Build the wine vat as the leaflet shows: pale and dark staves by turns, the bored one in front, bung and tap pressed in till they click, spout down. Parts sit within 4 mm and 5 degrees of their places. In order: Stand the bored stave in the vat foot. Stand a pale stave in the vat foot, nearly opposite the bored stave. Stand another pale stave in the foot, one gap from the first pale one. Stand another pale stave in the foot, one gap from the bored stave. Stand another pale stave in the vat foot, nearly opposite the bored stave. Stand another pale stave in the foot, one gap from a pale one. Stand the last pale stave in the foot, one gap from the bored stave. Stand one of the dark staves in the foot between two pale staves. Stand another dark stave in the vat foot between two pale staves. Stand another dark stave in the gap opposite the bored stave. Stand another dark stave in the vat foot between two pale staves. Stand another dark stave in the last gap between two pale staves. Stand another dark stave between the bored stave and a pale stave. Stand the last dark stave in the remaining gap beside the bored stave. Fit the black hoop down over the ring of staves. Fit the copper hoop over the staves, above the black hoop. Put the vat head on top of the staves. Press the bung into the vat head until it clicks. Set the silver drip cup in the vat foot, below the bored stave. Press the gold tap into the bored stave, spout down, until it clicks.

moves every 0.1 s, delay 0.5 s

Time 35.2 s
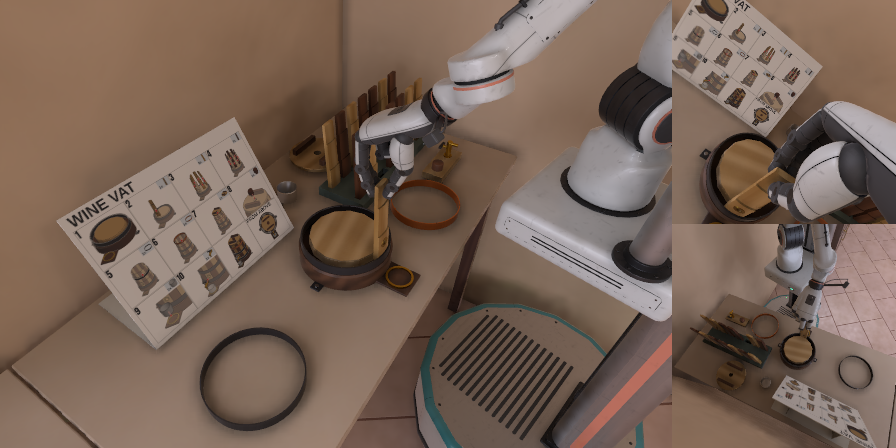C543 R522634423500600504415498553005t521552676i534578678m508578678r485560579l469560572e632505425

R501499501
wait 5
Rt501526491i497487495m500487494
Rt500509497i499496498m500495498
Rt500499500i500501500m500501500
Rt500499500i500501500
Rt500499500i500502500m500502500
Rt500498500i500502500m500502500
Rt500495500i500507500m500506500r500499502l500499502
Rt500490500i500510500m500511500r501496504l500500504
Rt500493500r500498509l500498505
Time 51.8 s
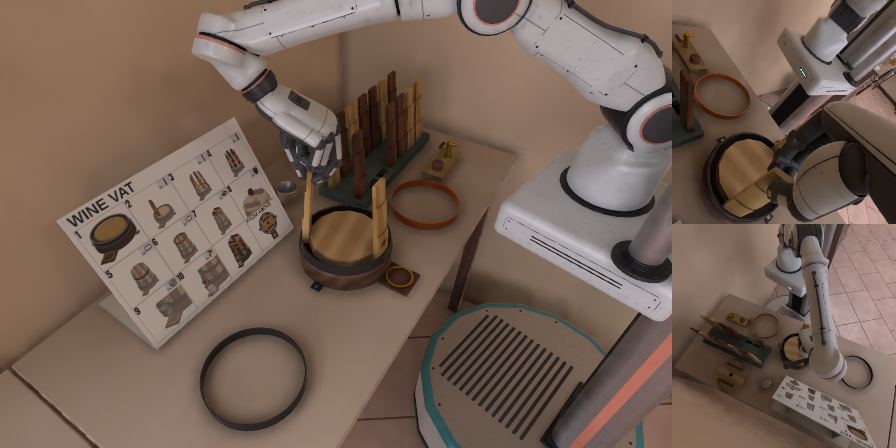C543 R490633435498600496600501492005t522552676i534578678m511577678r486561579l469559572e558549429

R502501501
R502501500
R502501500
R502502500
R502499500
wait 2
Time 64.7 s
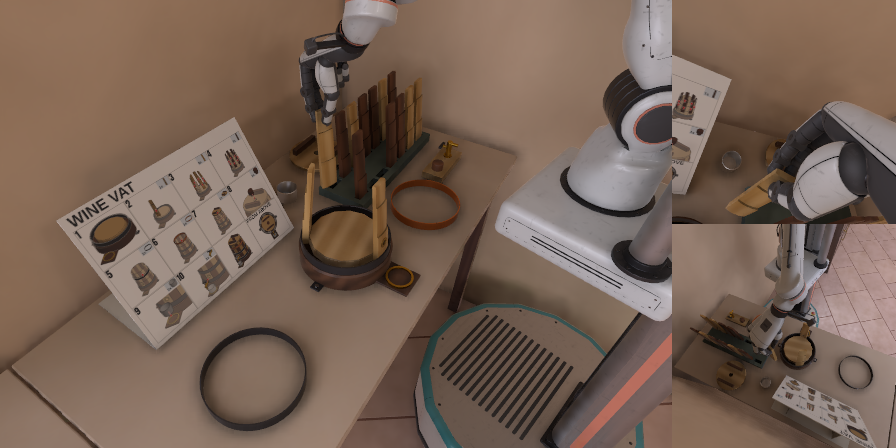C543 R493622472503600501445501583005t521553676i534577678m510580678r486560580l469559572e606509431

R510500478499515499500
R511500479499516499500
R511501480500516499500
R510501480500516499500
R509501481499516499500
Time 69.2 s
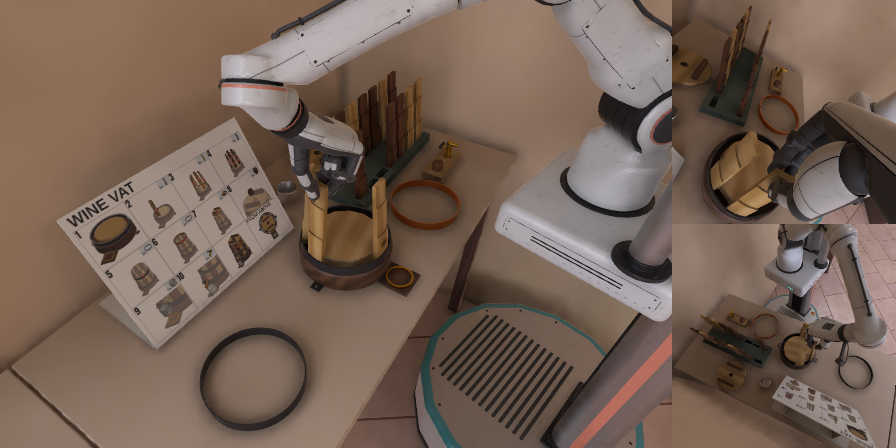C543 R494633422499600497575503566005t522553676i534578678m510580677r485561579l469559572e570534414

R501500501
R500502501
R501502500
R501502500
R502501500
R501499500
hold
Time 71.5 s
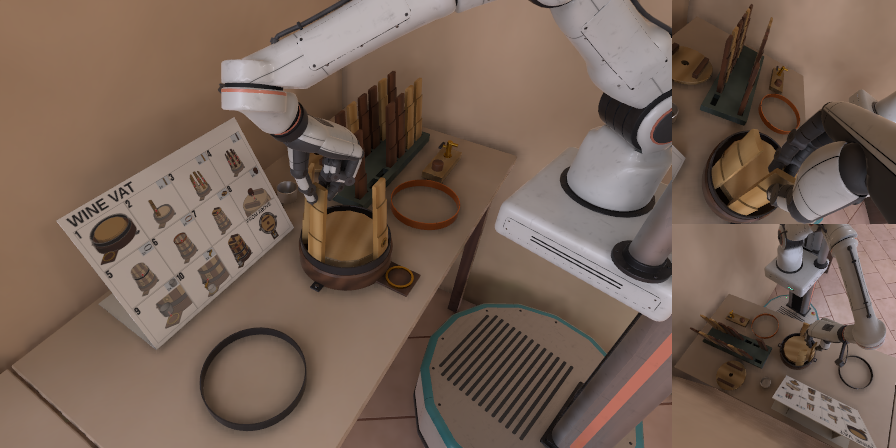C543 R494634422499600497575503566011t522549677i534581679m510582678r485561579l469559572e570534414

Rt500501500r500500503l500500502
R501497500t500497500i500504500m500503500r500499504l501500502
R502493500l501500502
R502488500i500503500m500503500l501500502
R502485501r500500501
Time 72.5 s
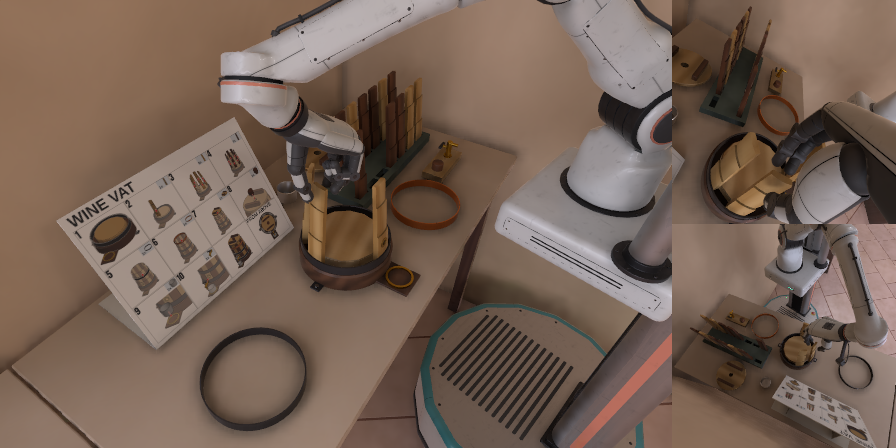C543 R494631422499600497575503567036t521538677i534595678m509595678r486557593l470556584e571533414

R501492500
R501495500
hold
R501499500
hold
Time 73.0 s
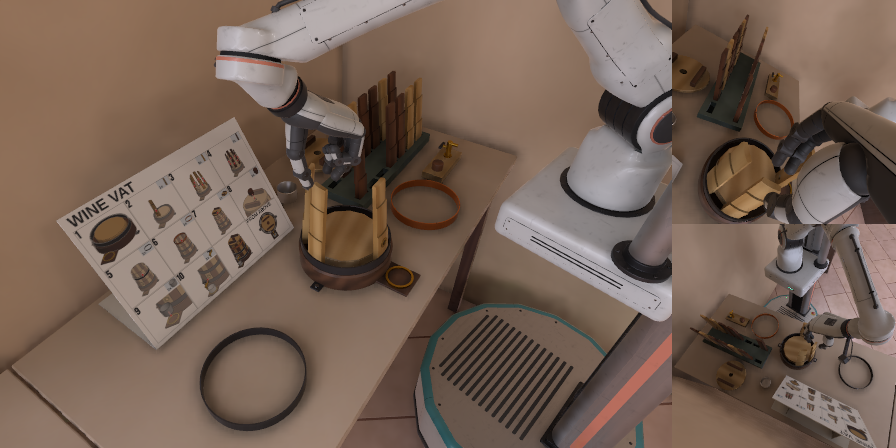C543 R494623422500600497575502567036t521538677i534595678m509595678r486557594l469555584e572532414

R502499501
R503499504500498500500
R503498508500496500500
R504497513500494500500
R505498517500491500500t500499500i500501500
R506497522500488501500
R506495526500486500500
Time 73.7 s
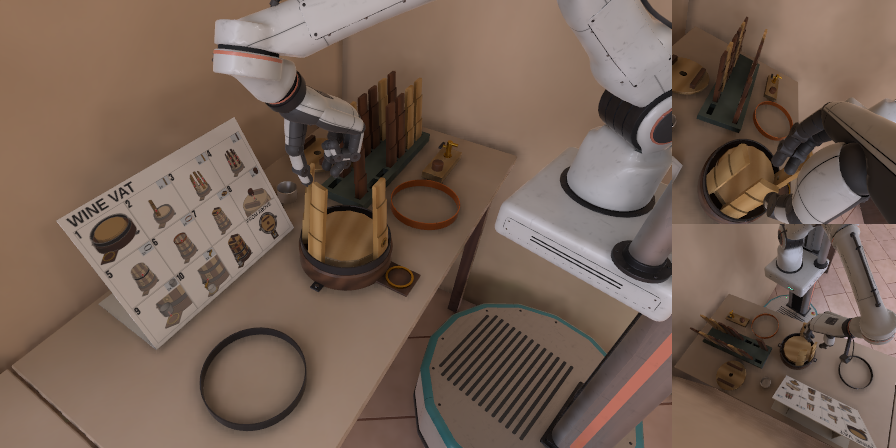C543 R494622422500600497575502567036t521538677i534595678m509595678r486557594l469555584e573531414

R507494529501485500500
R507495530501485500500t500499500i500501500m500501500
R507496528500485500500
R507497528500485500500m500501500
R507497528501485500500m500501500
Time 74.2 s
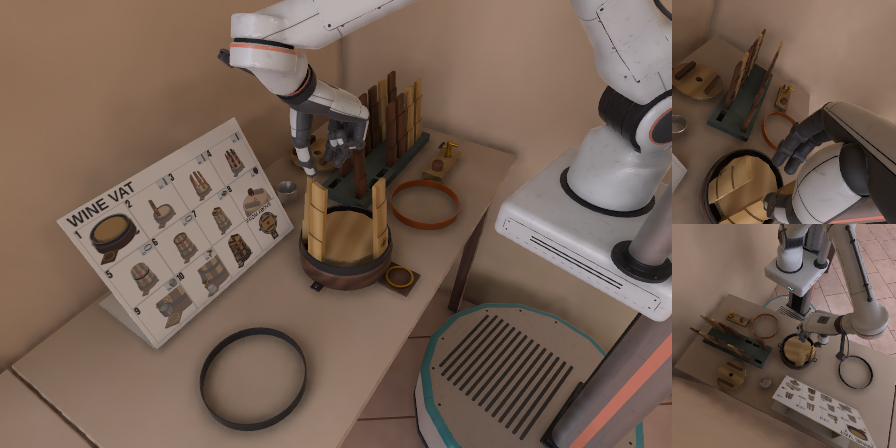C543 R496621430500600497564503577037t521537677i534596678m509595678r486557594l470555584e577526417

R507497528501485501500
R507497529501485501500
R507497531501485500500t500499500
R506497530501485500500
R506498530500484500500
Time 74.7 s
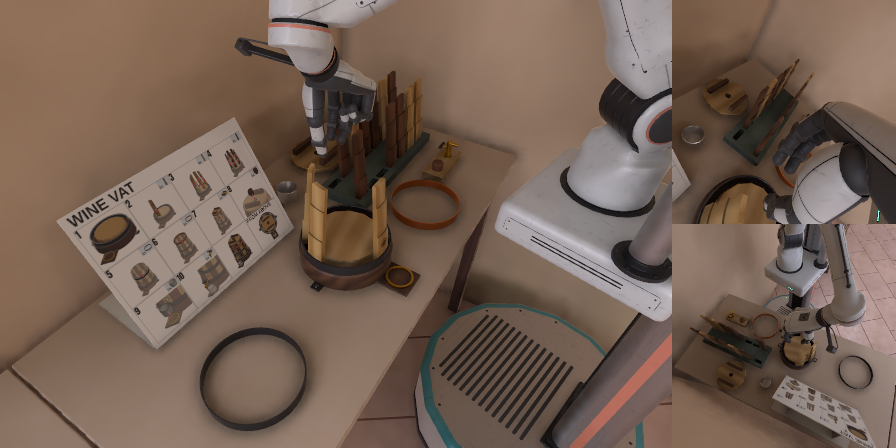C543 R498619445501600496539503592039t521537677i534597678m509596678r486557594l470555584e587519422

R506499530500485501500
R506500530501485501500
R506501529501485501500
R505502528501485501500
R506501528501485501500
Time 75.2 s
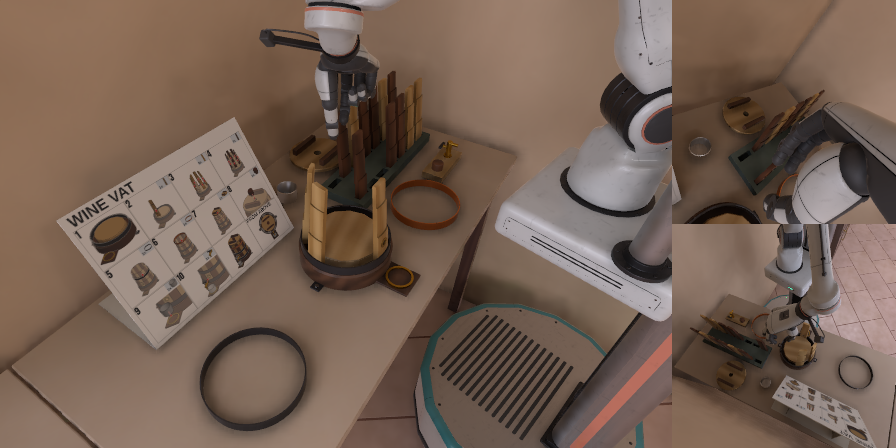C543 R501619461503600497511503599040t521536677i534597678m509597678r486557594l470555584e598513427

R507501528501485500500
R507500529500485501500
R506500531500485501500
R506500531500485501500
R506500529501485501500
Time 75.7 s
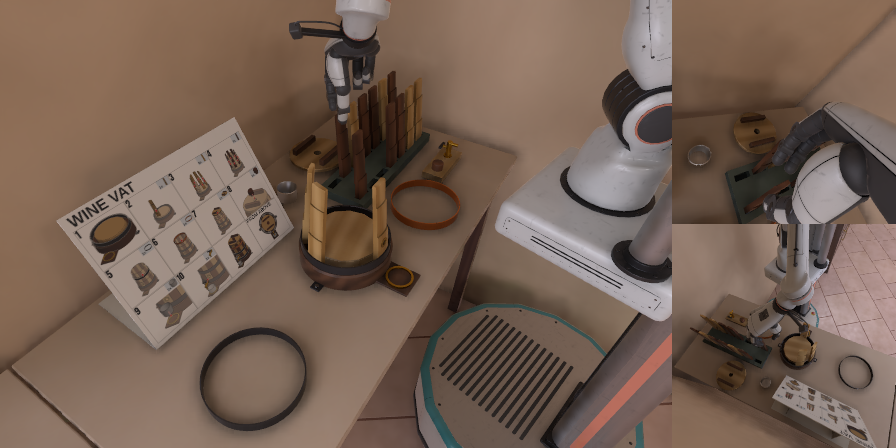C543 R503619477503600497482504598040t521536677i534597678m509597678r486557594l470555584e606510431

R506501528501485501500
R506501528500485501500
R506501529500485500500
R506501530500485501500
R506503529500485501500
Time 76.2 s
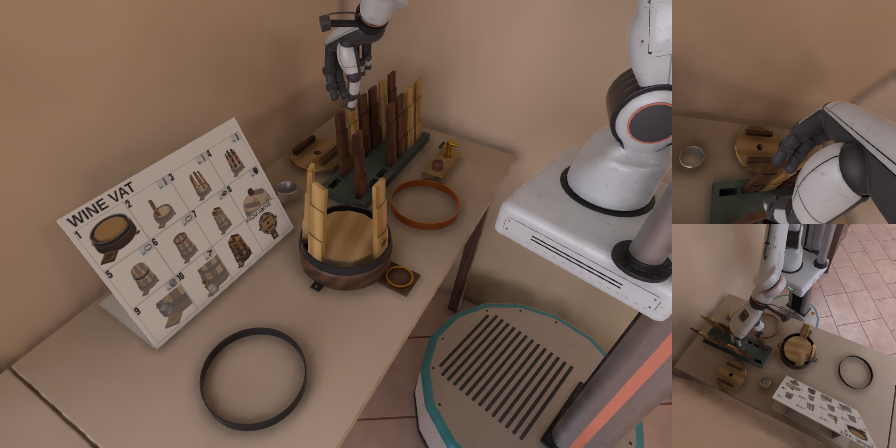C543 R505621492505600497454505588040t521536677i534597678m509597678r486557594l470555584e611508435

R506505528500486501500
R505512525500488501500t500501500
R504523521500490501500
R503530514500493501500t501503500i500499500m500499500
R503531505500497501500t500501500
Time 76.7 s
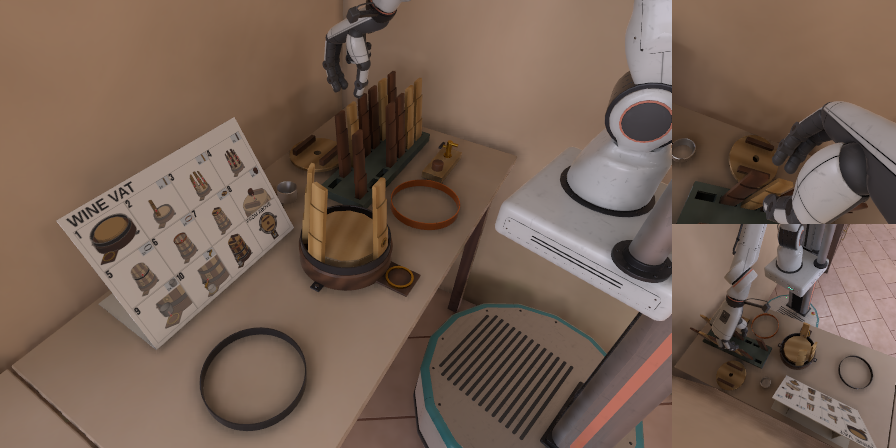C543 R508622507506600499430505571040t521536677i534597678m509597678r486557594l470555584e611509441

R503527499t500502500
R502522497t500499500m500499500
R501516499
R502512499t500499500
R502507499
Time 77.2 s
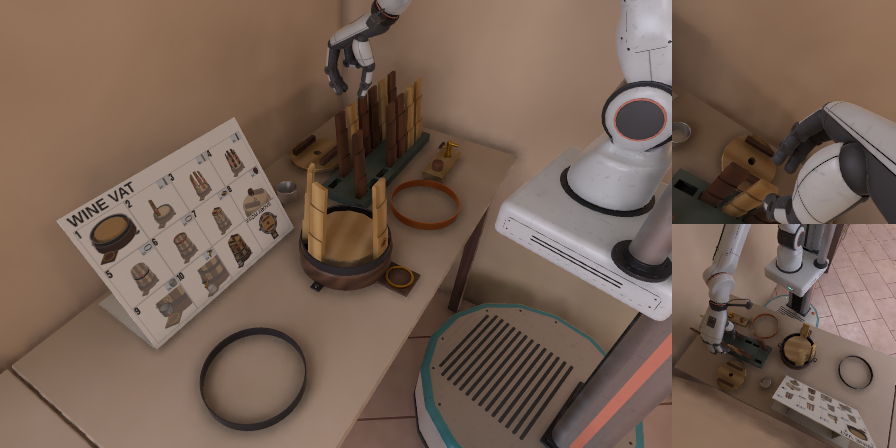C543 R510631519506600499416505554038t521537677i534597678m509597678r486557594l470555584e607513450

hold
hold
hold
Rt500505500i500496500m500495500
hold
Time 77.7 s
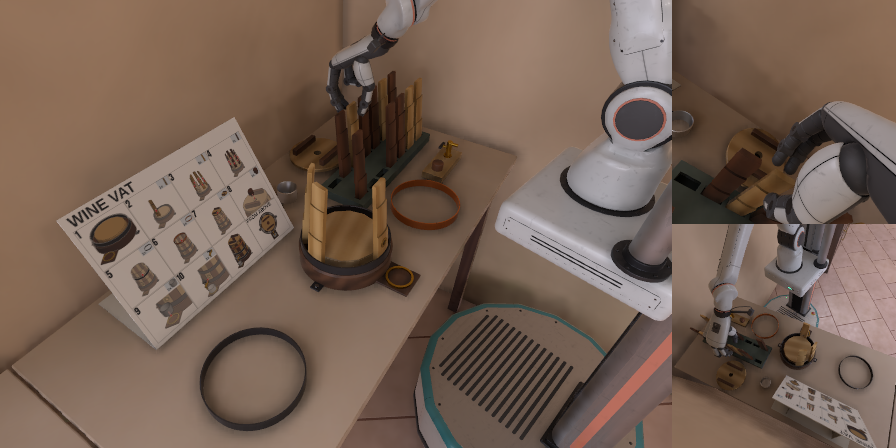C543 R510643519505600500416504554037t521537677i534596678m509595678r486557594l470555584e603515454

Rt500505500i500495500m500495500
Rt500504500i500495500m500495500
Rt500504500i500495500m500495500
Rt500504500i500495500m500495500
Rt500504500i500495500m500495500
Rt500504500i500495500m500495500
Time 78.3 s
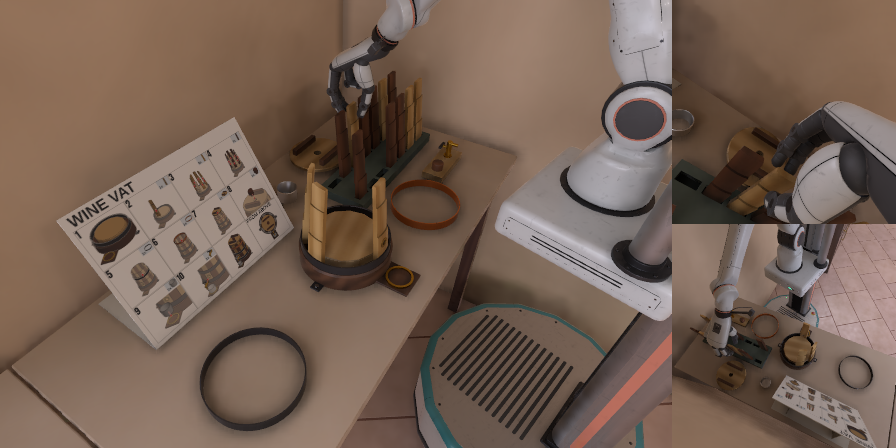C543 R510643519505600500416504554030t521541677i534593678m509592678r486557594l470555584e602516454

Rt500505500i500495500m500495500
Rt500505500i500495500m500495500
Rt500502500i500495500m500498500
Rt500499500i500494500m500500499
Rt501514496i498495498m499494497r500500498l501500499
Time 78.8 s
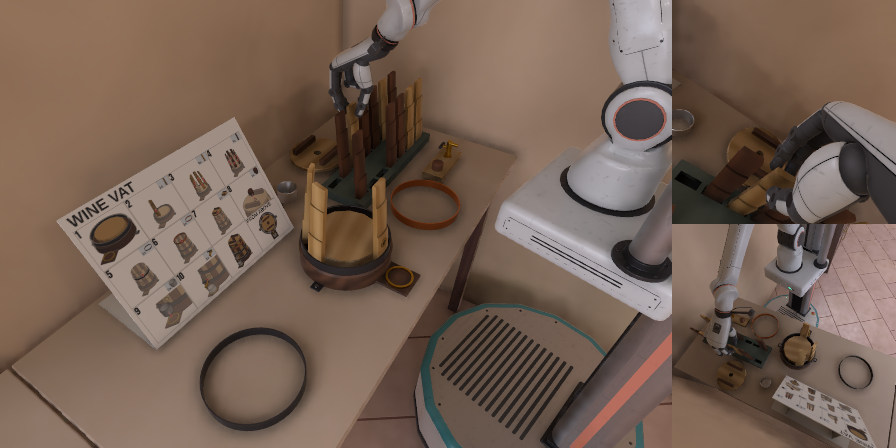C543 R510643519505600500416504554017t522547677i534585678m509584678r486557594l470555584e602516454

Rt502528490i497490495m499488494r500500496l501501496
Rt504538484i496486493m499483492r500500496
Ri497484493r500500496l501501496
Ri497483493m498483492r500500496l501501497
R501496500t504534486r500501496l500501497
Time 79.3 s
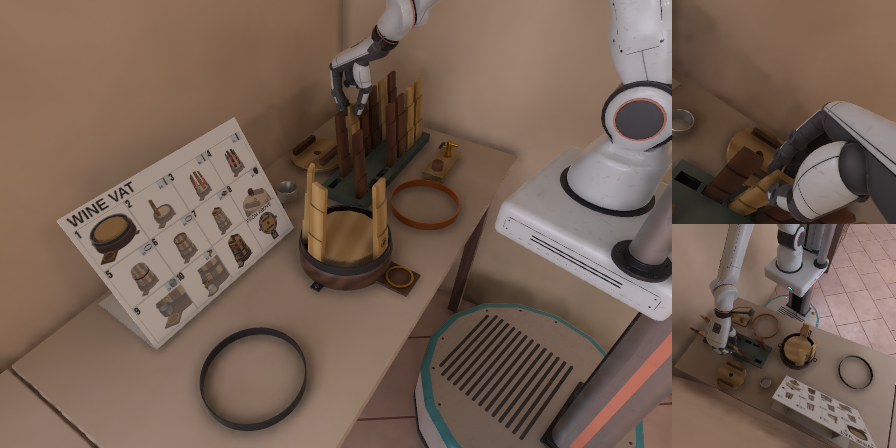C543 R510643519505600500416504554009t522549677i534579679m509580678r486557594l470555584e602516454

R501492500r500501496l500501497
R501487500
R501483500r500501496l500501497
R502479500
R505476498r500501496l500501497
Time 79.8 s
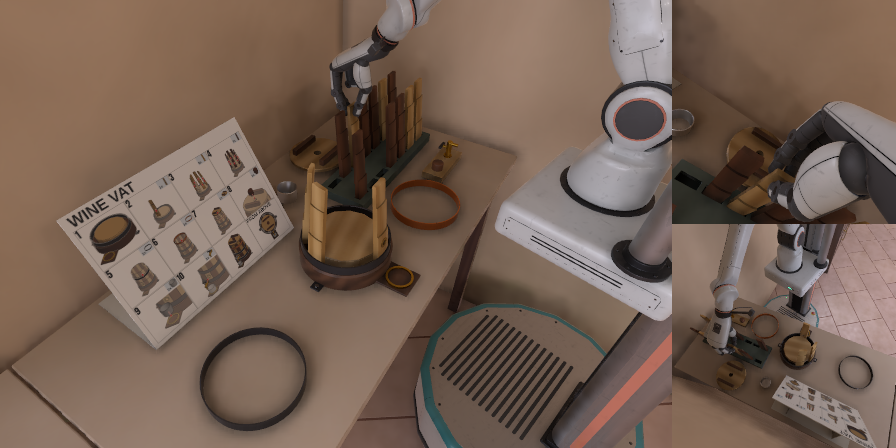C543 R510644519505600500416504554005t522553676i534579678m510579677r486557588l470557579e602516454

R511476493
R520478485501501500500r499502498
R525481479501503501500
R527484475500505501500
R527489474500508500500
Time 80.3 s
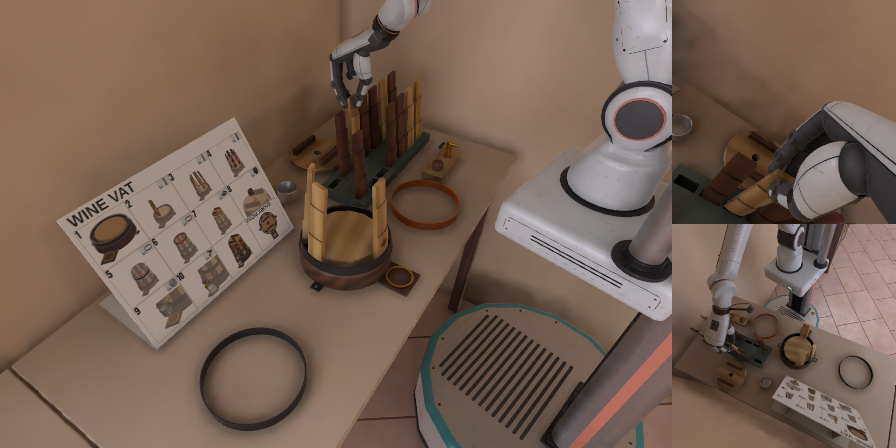C543 R510637519505600500416504554005t522553676i534579678m508579678r486559582l470559574e605514451

R527493472500511499500
R526494470499513498500
R523494470499513498500
R520495469499514499500
R515496467500515499500
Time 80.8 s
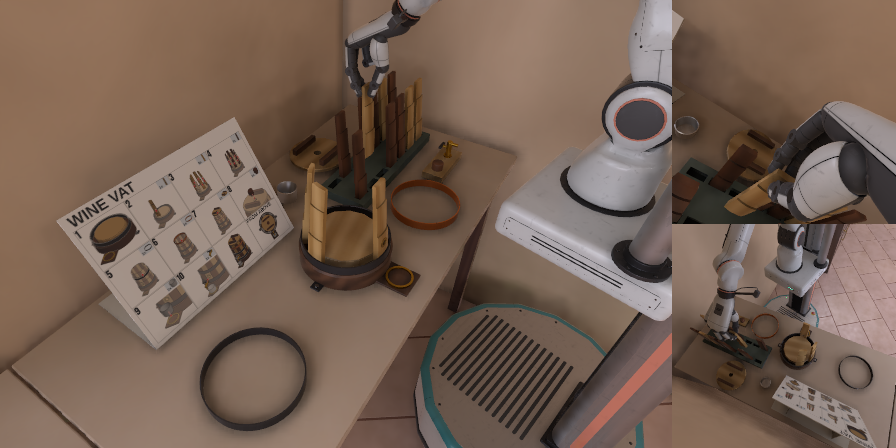C543 R520626511503600501418501558005t522553676i534579678m508579678r485560580l469559573e618507440

R508497465500514499500
R497499464500513499500
R489501464499512499500
R484501464499511499500
R481501465499509499500
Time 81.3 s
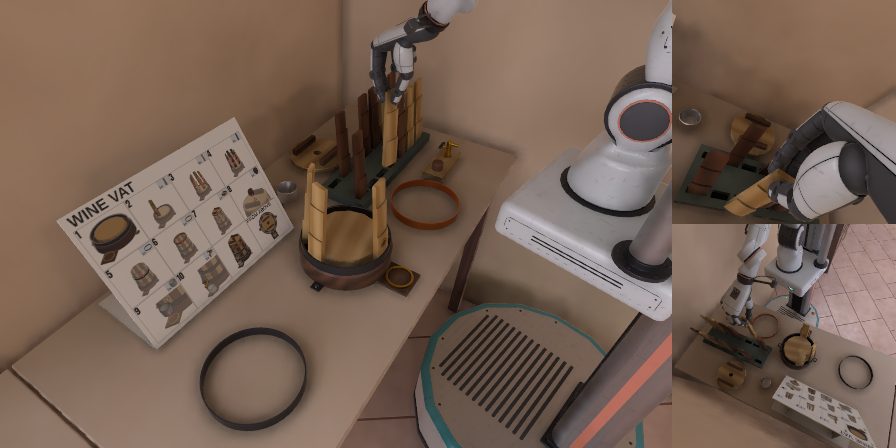C543 R533622495503600500434502575005t522553676i534579678m508579678r485560580l469559573e634505427

R479501465499509499500
R480501467499509499500
R480500467499509499500t503534485r500501499
R481499467499509500500
R482500467499510500500
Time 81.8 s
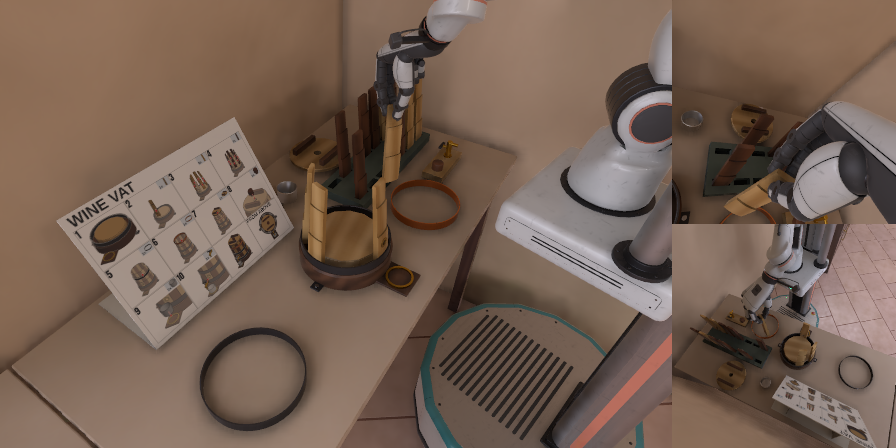C543 R531622477502600501455500589005t522553676i534579678m508579678r485560580l469559573e637505426

R483500468499509500500
R483500465499508500500
R484499464499507500500
R487500463499506499500
R489501462499504499500
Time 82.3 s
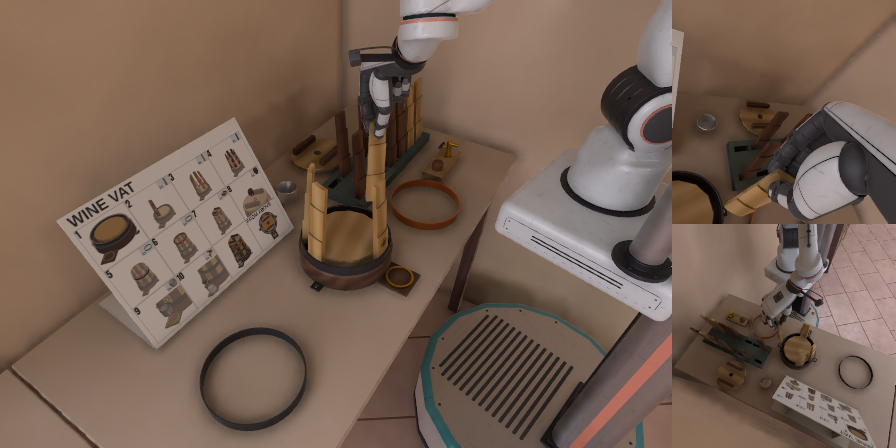C543 R521622459503600501471500596005t522553676i534579678m508579678r486561580l469559572e624505426

R492502463
R494502465498500500500
R496502468
R498502473
R500504479499500500500
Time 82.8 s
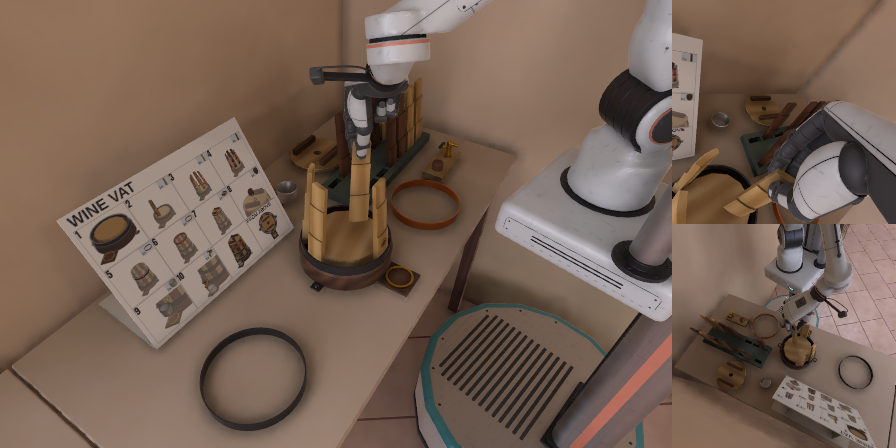C543 R512622440503600501486499599005t522553676i534579678m508579678r486561580l469559572e611508422

R501506485
R501506490
R501504493499500500500
R501501497
Rt502533486m499482491
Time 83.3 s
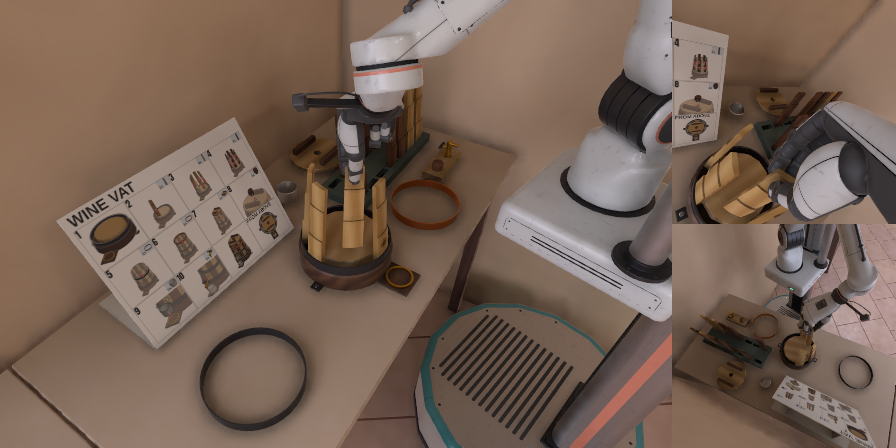C543 R509623422504600500488500599005t522553676i534579678m508579678r486561580l469559572e605510416

R501499501499500500500
hold
hold
hold
hold
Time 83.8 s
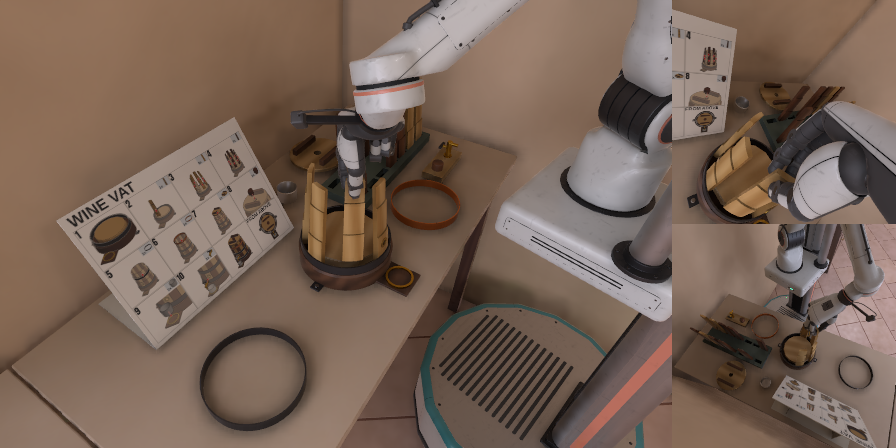C543 R509626416503600500488500599005t522553676i534579678m508579678r486561580l469559572e603511414

R501499501
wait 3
R500501501
R499503502
R498504501499500499500
R499504500
R499504500
R500503501
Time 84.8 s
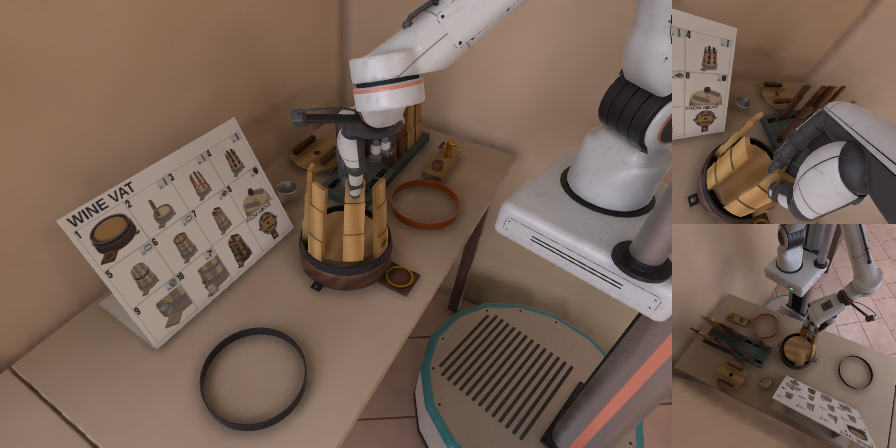C543 R509626416503600499488501599005t521553676i534579678m508579678r486561580l469559572e603511415

R501504501
R501505500
R501505499
R501505500
R502505500
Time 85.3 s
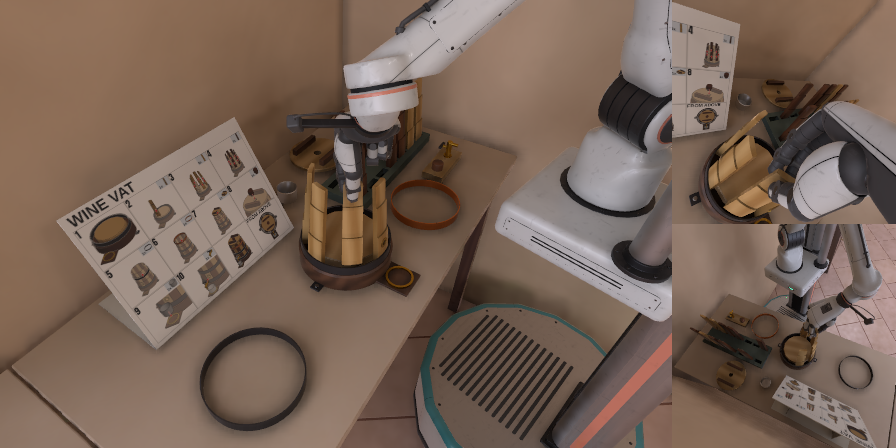C543 R508628417505600498488502599005t521553676i534579678m508579678r486561580l469559572e601512414

R502505500
R501504501
hold
R501500501
hold
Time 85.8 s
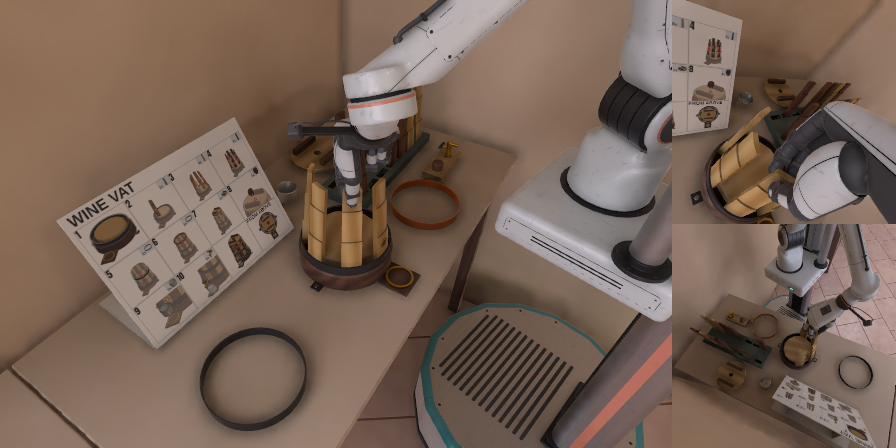C543 R508631416504600498488502599005t521553676i534579678m508579678r486561580l469559572e599513414

hold
hold
R500500500
R500501499501500500500
R500502499i496482492
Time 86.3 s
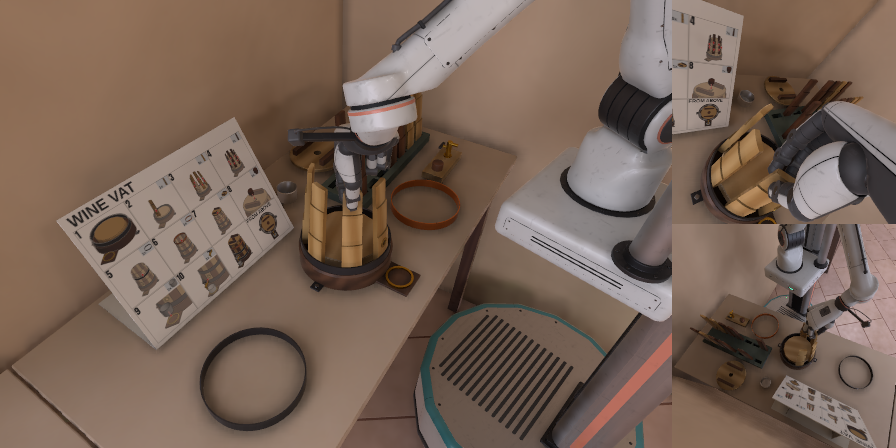C543 R508633416504600498488502599005t521553676i534579678m508579678r486561580l469559572e599513413

R500502500
R501499501
hold
hold
hold
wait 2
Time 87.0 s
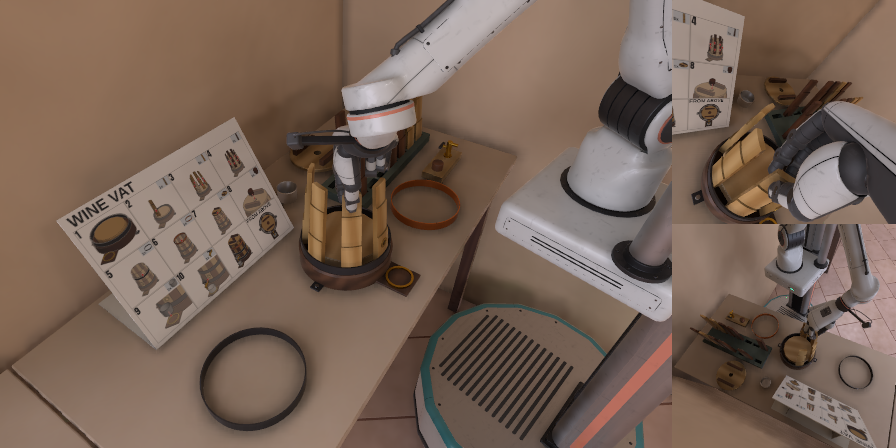C543 R507634416504600499488501599005t521553676i534578678m508579678r486561580l469559572e598514413

Rt501522492i497489496m500488494
Rt500505499i499497499m500497499
Rt500499500i500501500m500501500
Rt500499500i500501500m499502500
Rt500499500i500502500m500502500
Rt500499500i500502500m500502500
Rt500494500i500507500m500507500r500499502l500499502
Rt500490500i500510500m500509500r501495505l501496504
Rt500493500r500497508l501497507
Rm501504500r500499505l501499505
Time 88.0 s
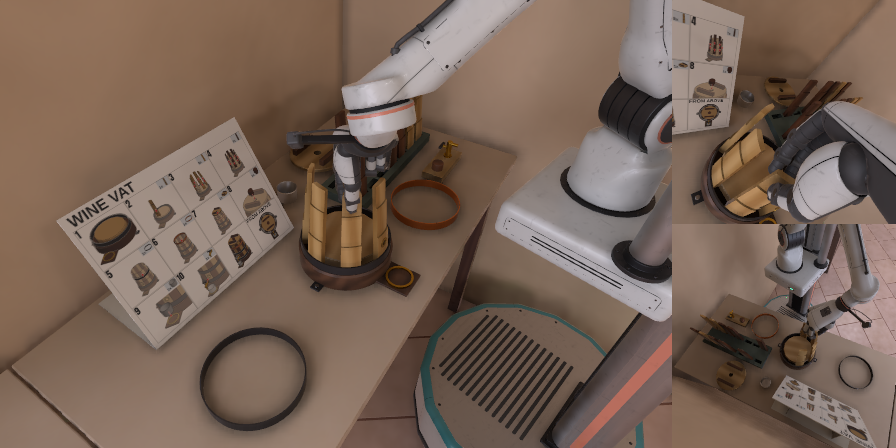C543 R507634416504600499488501599009t521550677i534580678m508581678r486561580l469559572e598514413

Rr500500504l500500503
Rr500500503l500500502
R500498500t500497500i500503500m500503500l500500502
R500496500i500504500m500504500r500500503l501500502
R500492500r500500503l501500502
